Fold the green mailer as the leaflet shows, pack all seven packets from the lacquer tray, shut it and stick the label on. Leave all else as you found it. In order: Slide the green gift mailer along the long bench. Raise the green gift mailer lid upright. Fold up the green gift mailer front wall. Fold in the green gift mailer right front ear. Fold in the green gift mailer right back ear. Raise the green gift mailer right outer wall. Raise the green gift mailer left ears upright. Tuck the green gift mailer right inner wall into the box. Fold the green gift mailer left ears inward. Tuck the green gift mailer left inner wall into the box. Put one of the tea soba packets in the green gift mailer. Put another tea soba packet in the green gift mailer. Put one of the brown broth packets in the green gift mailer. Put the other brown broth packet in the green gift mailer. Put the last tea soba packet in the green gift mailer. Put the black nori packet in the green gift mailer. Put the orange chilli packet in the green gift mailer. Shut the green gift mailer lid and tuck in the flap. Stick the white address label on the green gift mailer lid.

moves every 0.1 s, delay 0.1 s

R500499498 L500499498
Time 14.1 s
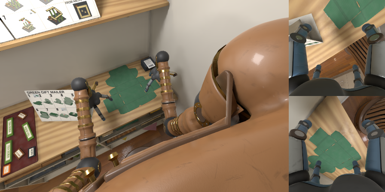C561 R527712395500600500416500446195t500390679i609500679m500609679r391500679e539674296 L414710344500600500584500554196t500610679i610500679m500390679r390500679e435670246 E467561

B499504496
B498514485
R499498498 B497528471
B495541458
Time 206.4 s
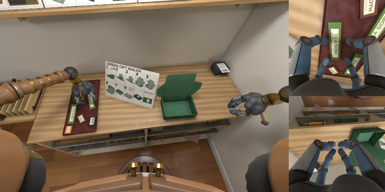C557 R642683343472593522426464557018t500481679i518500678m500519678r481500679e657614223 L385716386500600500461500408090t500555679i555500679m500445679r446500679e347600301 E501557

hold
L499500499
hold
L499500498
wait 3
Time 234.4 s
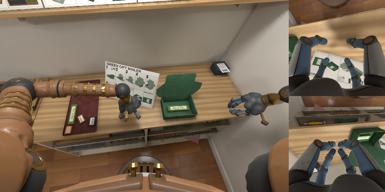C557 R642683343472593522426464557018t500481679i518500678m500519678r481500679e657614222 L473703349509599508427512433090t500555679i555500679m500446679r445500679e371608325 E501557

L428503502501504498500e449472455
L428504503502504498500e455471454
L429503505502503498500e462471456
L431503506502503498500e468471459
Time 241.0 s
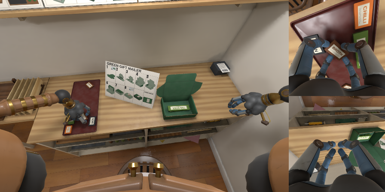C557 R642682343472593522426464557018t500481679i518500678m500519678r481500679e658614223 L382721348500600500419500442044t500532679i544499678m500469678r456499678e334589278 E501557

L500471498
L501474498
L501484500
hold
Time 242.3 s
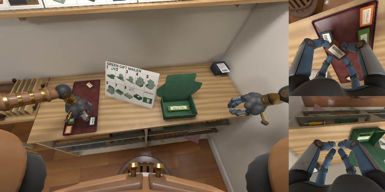C557 R642683343472593522426464557018t500481679i518500678m500519678r481500679e658614223 L393710347500600500420500440044t500532679i544499678m500469678r456499678e334584281 E501557

L562496501500497500500e519520535
L568496499500497500500e524524539
L572495498500497500500e529527541
L574494499500496499500e535528543
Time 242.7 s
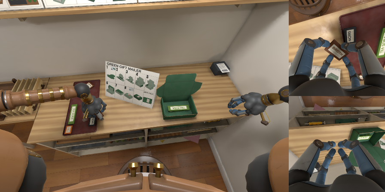C557 R642683343472593522426464557018t500481679i518500678m500519678r481500679e657614223 L424708347499600500423499436044t500532679i544500678m500469678r456500678e345596300 E501557

L576494499500496499500e541528545
L577493498501497500500e547529545
L578493497501497500500e553529544
L578494498500497499500i470504487m499527485r531504486e559527542
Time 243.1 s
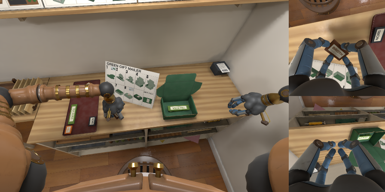C557 R642683343472593522426464557018t500481679i518500678m500519678r481500679e657614223 L457705347499600500427500432044t500532679i544500678m500469678r456500678e365608319 E501557

L578496499500497499500e564525539
L576496499500497499500e566521534
L574496499501497499500e566517529
L570496502501497499500e566513525
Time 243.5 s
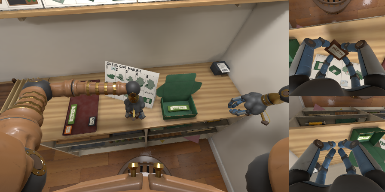C557 R642683343472593522426464558018t500481679i518500678m500519678r481500679e657614223 L487703347499600499430499429044t500532679i544500678m500469678r456500678e386616332 E501557

L567496505501497499500e565509521
L565496510e564504518
L563496514501499499500e563500515
L563497516501498499500e564497512
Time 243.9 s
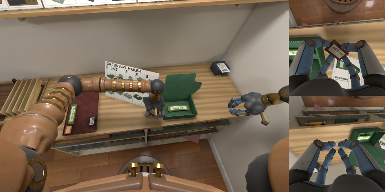C557 R641683343472593522426464558018t500481679i518500678m500519678r481500679e657614223 L518702349499600500433499426043t500532679i544500678m500469678r456500678e415620341 E501557

L564497518e565494508
L564497519501499498500e566492505
L563499519501499498500e566490501
L561504520e567491495
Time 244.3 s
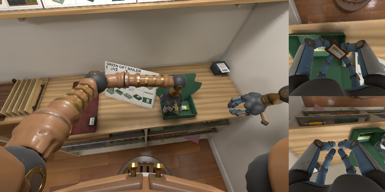C557 R641683343472593522426464558018t500481679i518500678m500519678r481500679e656614222 L550701357499600499435498424043t500532679i544500678m500469678r456500678e451616345 E501557

L558510521i470505487m499526486r532504486e567491489
L544528518e557500483
L526545514e543510479
L510541509e526512483
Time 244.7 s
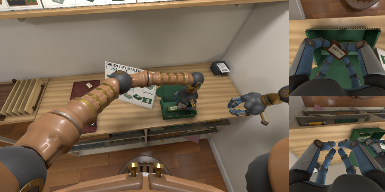C557 R641683343472593522426464558018t500481679i518500678m500519678r481500679e656614222 L572711364498600498435497424043t500532679i544501678m500469678r456500678e476617338 E501557

L500524505
L496510503
L497503501
hold
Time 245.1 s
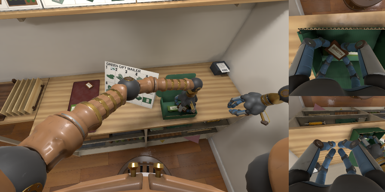C557 R641683343472593522426464557018t500481679i518500678m500519678r481500679e656614223 L574720366500600499435499424043t500532679i544501678m500469678r456500678e479619336 E501557

hold
L499499499500500500500
L499499499
hold
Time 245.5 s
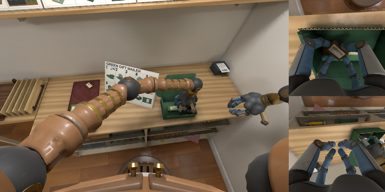C557 R641683343472593522426464557018t500481679i518500678m500519678r481500679e656614223 L574720366499600499435499424043t500532679i544501678m500469678r456500678e479619335 E501557

Lm498525487r532505486
L499499499
hold
hold
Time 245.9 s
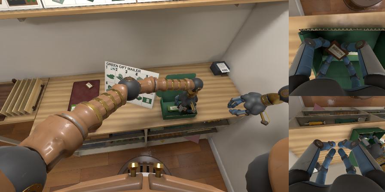C557 R641683343472593522426464557018t500481679i518500678m500519678r481500679e656614223 L574720365499600499435499424043t500532679i544501678m500469678r456500678e480619335 E501557

L498499500
hold
L499499499
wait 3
L499499499500500500500t500485493i480503493m499516493r522504492
Lt500496499i495501499m500504499r505501499
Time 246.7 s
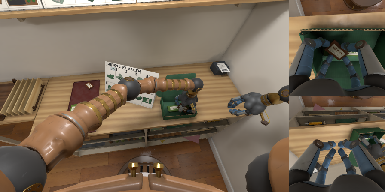C557 R641683343472593522426464557018t500481679i518500678m500519678r481500679e656614222 L574720365499600499435499424043t500532679i544501678m500469678r456501678e480618335 E501557

Lt500501500i501500500m500499500r499500500
Lt500501500i501500500m500499500r499500500
Lt500501499i501500499m500499499r499500499
Lt500502499i502500499m500498499r498500499
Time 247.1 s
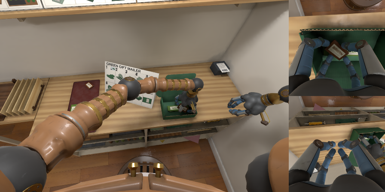C557 R641683343472593522426464557018t500481679i518500678m500519678r481500679e656614222 L574720365499600499435499424048t500535679i546500679m500467679r454500679e480618335 E501557

Lt500509500i507500500m500490500r493500500
Lt500517500i513500501m500483501r488500501
Lt500517500i514500501m500481501r486500501
Li509500500r492500500
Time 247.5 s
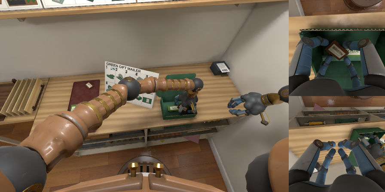C557 R641683343472593522426464557018t500481679i518500678m500519678r481500679e656614222 L574720365499600499435499424066t500544679i552500679m500459678r447500679e479618335 E501557

Li503500500r498500500
Li498500500r502500500
Li496500500r503500500
Li496500500r504500500
L498497499i496500500r504500500
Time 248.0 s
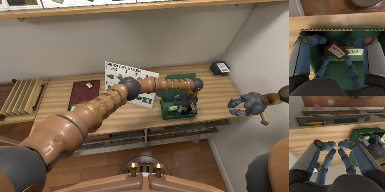C557 R641683343472593522426464557018t500481679i518500678m500519678r481500679e656614222 L574720365499600499435499424090t500555679i558500679m500446679r442500679e479618335 E501557

L497490502501500499500
L496479503
L496464497
L490457491e483486514
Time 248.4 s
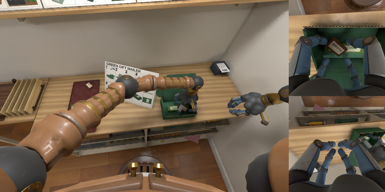C557 R641683343472593522426464557018t500481679i518500678m500519678r481500679e656614222 L573711366500600500435500424090t500555679i555500679m500446679r445500679e475616339 E501557

L472466487e467493516
L452481486e449503513
L438490486e440508509
L432493487e436508505
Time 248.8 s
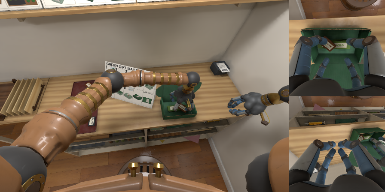C557 R641683343472593523426464557018t500481679i518500678m500519678r481500679e656614222 L556701360501600501435501424090t500555679i555500679m500446679r445500679e452616345 E501557

L431495485e436508500
L433496482e437508495
L435500479498500500500e438508490
L437505478497500499500e438508485
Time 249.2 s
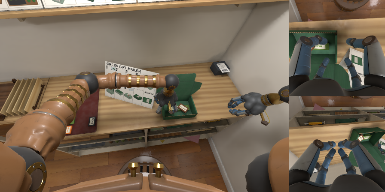C557 R641683343472593522426464557018t500481679i518500678m500519678r481500679e656614222 L527699353502600501435502424090t500555679i555500679m500446679r445500679e422620343 E501557

L437506482496501499500e440505482
L436505489497501499500e441501480
L436504499497500499500e443497478
L435504507497500499500e445493477
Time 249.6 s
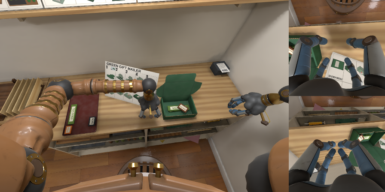C557 R641683343472593523426464557018t500481679i518500678m500519678r481500679e657614222 L504701349505600498434502424090t500555679i555500679m500446679r445500679e401621336 E501557

L434502510497501499500e446488475
L432500511497501499500e448486473
L432500514497500499500e452484472
L433501516497500499500e457484472
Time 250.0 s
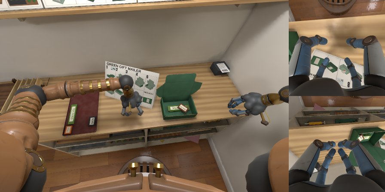C557 R641683343472593522426464557018t500481679i518500678m500519678r481500679e657614223 L476702354507600494434501425090t500555679i555500679m500446679r445500679e376617324 E501557

L433501519498501498500e462484472
L433502521498501498500e467484474
L434501522498500499500e473485477
L435499524498500499500e478486481
